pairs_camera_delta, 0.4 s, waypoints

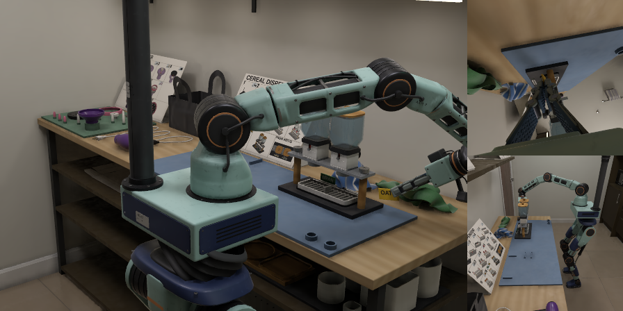R 446 93 1594, -59 39 70, -68 23 -70, 2. Base. Camera 669, 1 -95 -30

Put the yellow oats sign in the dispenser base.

position x=+11 y=-2 z=+39 rotation rx=+5.2 ry=+5.0 rz=+7.5 grip=-2 | base forward=+0 left=+0 turn_left=+0.0
